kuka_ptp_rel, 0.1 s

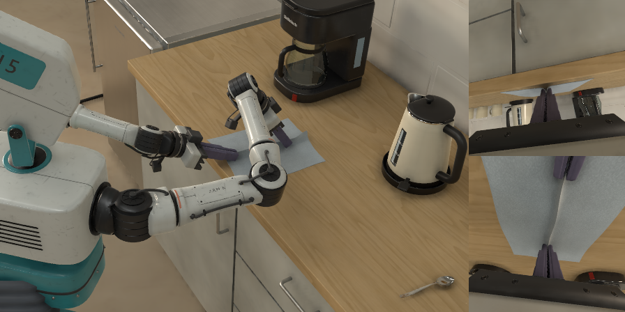R joints 85 56 -73 86 -127 96 -105, 591 -476 898, 34 -43 -84, 79 62 0, 2. L joints 91 -17 -99 75 -145 41 -109, 491 -346 898, 54 -70 -46, 79 61 0, 3. Torso joints 236. Camera -941 -681 2126, 75 17 -64, 25 -97 3

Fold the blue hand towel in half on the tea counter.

R: GRIP(2.4)
L: PTP_REL {A1 0.00, A2 0.09, A3 0.02, A4 0.23, A5 -0.11, A6 0.12, A7 0.11}
L: GRIP(3.1)
